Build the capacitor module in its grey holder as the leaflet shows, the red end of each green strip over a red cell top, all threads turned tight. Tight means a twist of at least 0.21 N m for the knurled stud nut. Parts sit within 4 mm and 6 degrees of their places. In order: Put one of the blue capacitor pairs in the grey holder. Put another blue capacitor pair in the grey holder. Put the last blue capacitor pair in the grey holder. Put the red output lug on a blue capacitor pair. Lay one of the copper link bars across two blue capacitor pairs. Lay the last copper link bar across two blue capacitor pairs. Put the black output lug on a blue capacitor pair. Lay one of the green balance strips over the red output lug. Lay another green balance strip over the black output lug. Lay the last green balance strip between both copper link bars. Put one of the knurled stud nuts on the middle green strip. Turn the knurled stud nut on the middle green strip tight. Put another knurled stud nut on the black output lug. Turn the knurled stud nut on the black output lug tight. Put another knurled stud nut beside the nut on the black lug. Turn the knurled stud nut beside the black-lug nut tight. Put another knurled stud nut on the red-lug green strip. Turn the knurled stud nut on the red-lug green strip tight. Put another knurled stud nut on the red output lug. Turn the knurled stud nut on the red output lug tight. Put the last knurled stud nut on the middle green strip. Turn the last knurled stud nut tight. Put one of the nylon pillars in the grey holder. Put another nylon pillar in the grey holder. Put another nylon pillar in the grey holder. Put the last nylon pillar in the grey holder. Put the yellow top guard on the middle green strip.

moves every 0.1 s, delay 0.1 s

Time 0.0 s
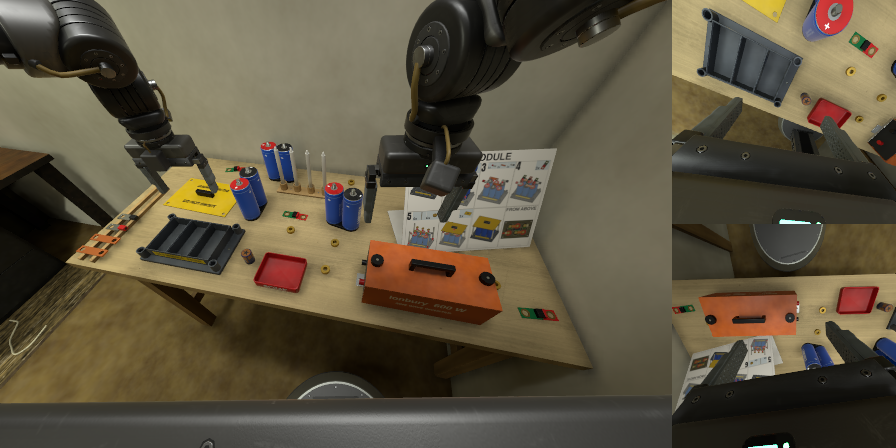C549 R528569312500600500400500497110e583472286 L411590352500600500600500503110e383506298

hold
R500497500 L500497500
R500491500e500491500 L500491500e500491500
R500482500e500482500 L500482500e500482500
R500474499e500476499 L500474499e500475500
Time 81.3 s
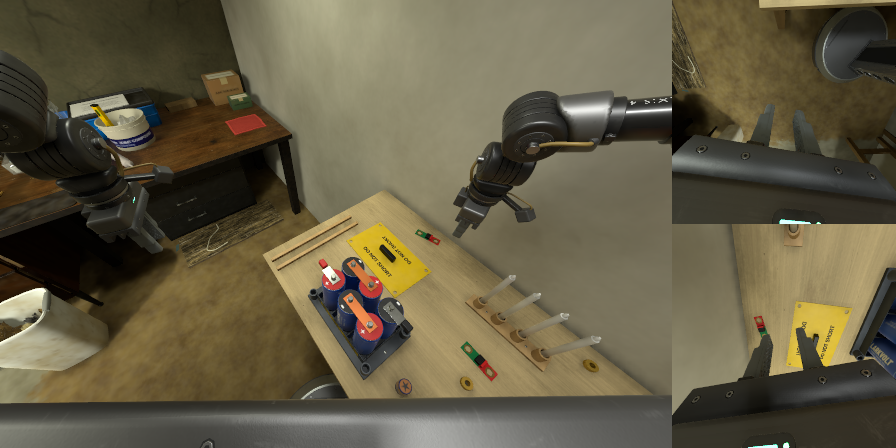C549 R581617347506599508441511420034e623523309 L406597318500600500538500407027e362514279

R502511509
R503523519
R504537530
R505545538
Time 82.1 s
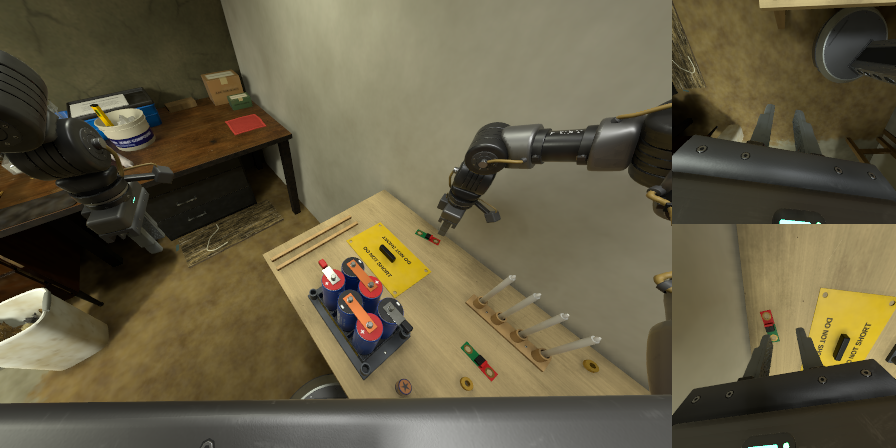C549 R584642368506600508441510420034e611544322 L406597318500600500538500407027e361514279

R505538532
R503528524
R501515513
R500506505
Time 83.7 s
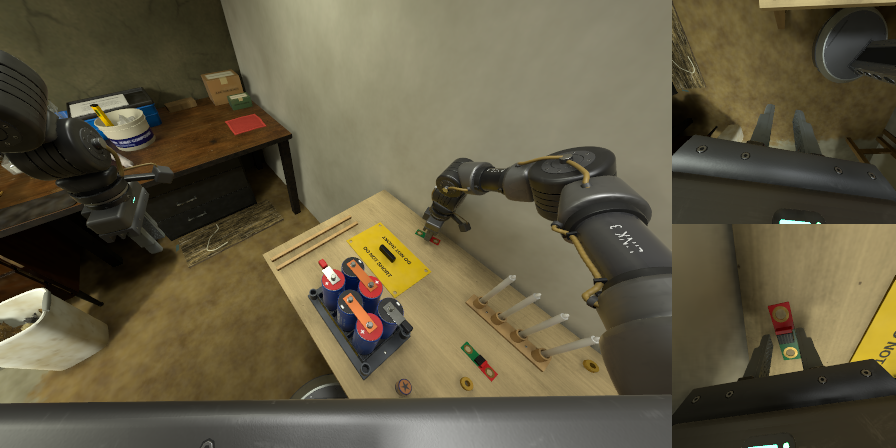C549 R585668381506599508441510420034e599563327 L406597318500600500538500407027e362514279

R500502500
R500500500
hold
hold
R500499500500500500466
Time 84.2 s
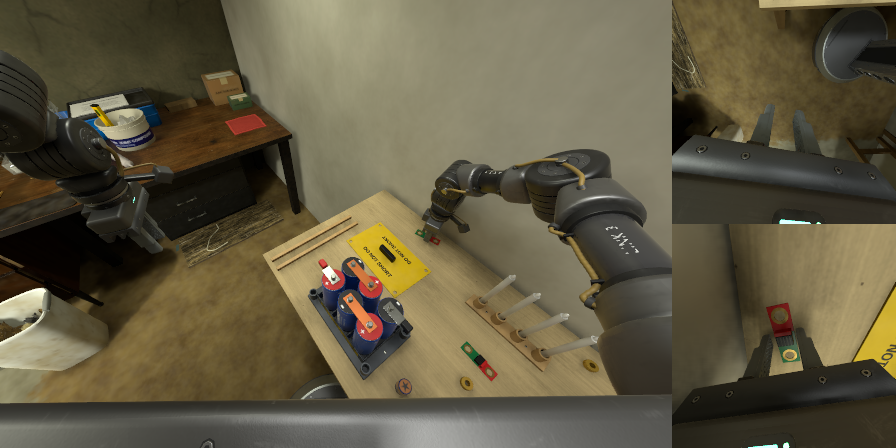C549 R585669381506599508441510420034e599564327 L406597318500600500538500407027e362514279

hold
hold
hold
R497495498500495500500
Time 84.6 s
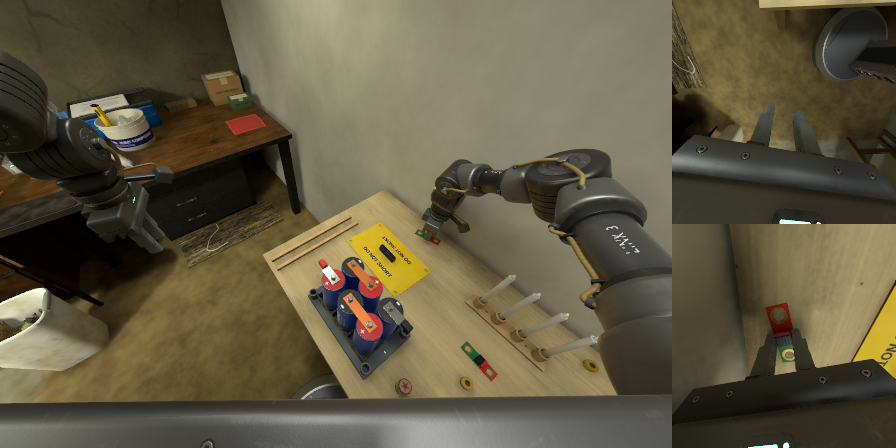C549 R585669381506599508441510420022e599563327 L406597318500600500538500407027e362514279

R491486494500487500500e510490497
R482478488500474500500e514481496
R474475481499460501500
R467475477498451501500
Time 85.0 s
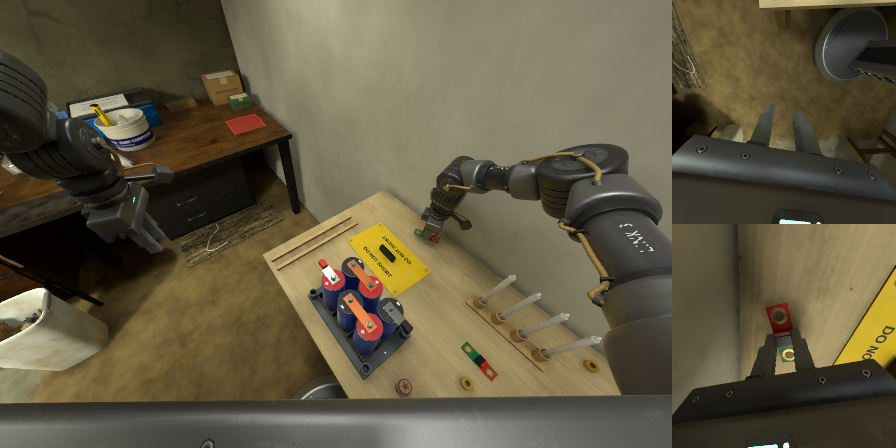C549 R580663377504599510463511408022e603557326 L406597318500600500538500407027e362514279

R464475475498447500500e507479498
R463475475498446500500e502479499
R465475475499446500500e498476500
R465476475499447500500
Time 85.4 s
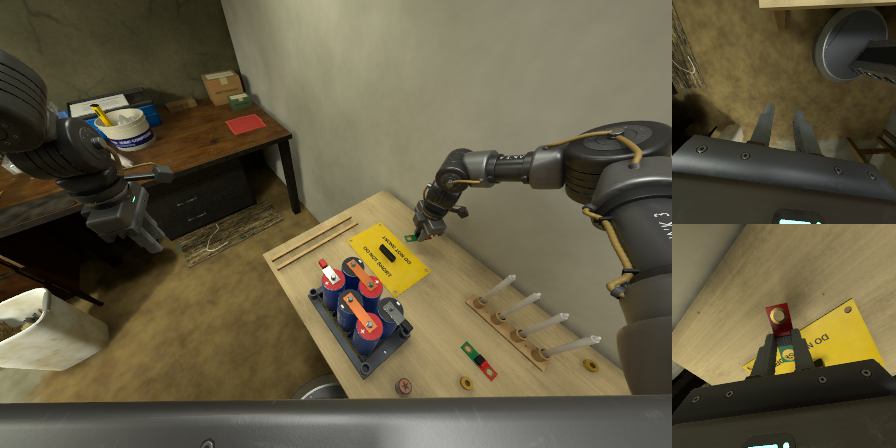C549 R567653367497600508535508407022e604547326 L406597318500600500538500407027e362514279

R464476474499447499500e492481502
R465476474499446499500
R466476475499446499500
R466476476499447499500
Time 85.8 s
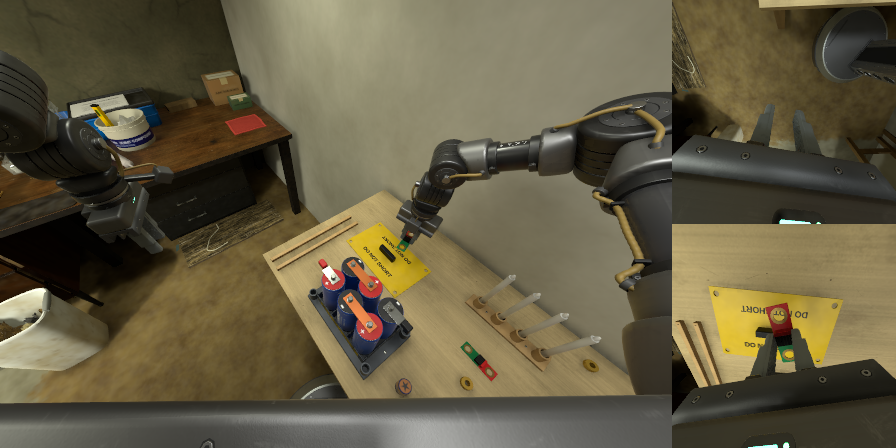C549 R553643357494600504589507455022e600539327 L406597318500600500538500407027e362514279

R465476475499446498500
R465476475500447498500e470473504
R465475474500446499500e469471502
R466475475500447499500e469471500
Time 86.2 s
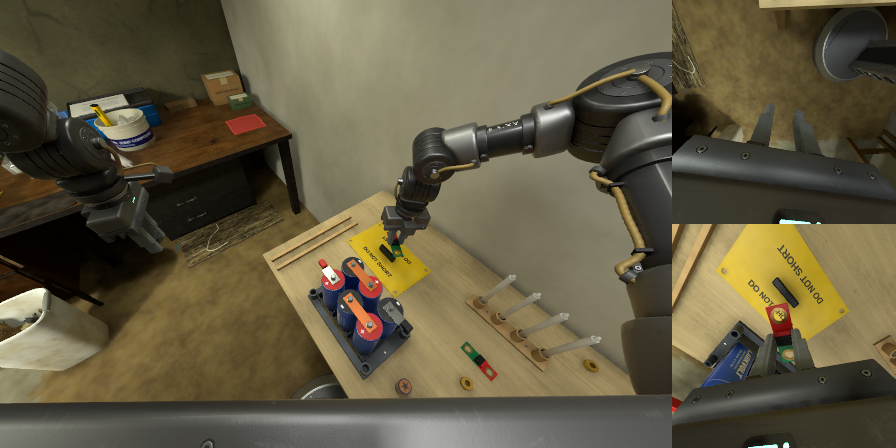C549 R539633346496600499596504528022e588528328 L406597318500600500538500407027e362514279

R466475475500446499500e467473499
R466476476501446499500e466473497
R466476476501447500500e466474495
R466480475501447500500e465476494
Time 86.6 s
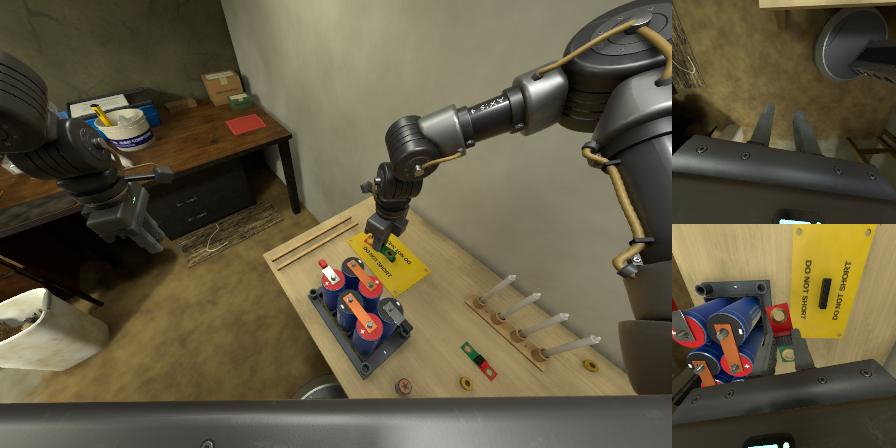C549 R526623336499600498551502586022e575517326 L406597318500600500538500407027e362514279

R466486475501447500500
R466496476501447500500
R466503477501448500500
R470509480501454500500
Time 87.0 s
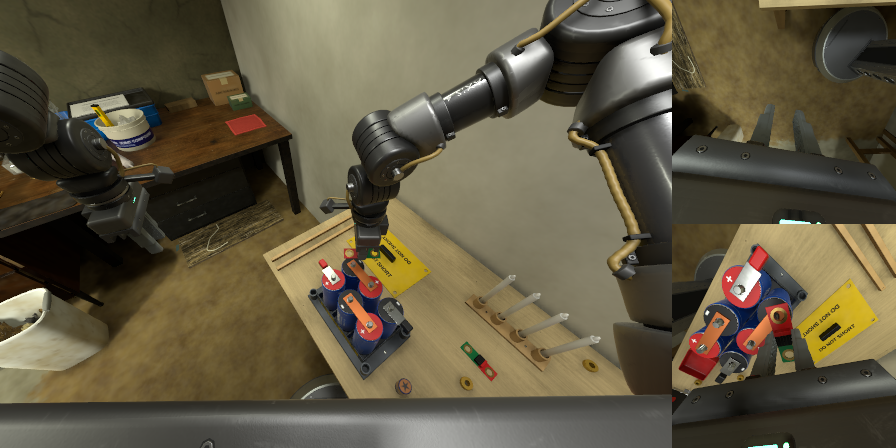C549 R512619326500600499480501598022e560512325 L406597318500600500538500407027e362514279

R477511484501464500500e471503498
R487509490500478501500e483504499
R495505496e492501499
R500502500e498501500
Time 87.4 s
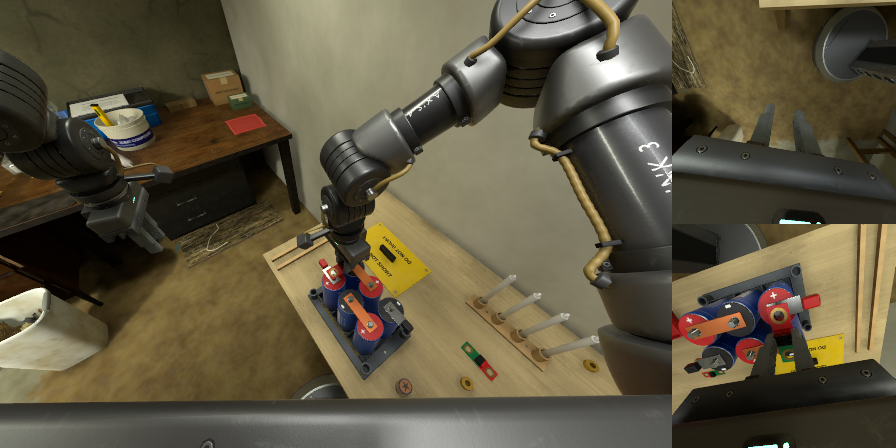C549 R504623320500600500440500580022e552513324 L407597318500600500538500407027e362514279

R501501500500500500500e499501500
hold
hold
R500500500
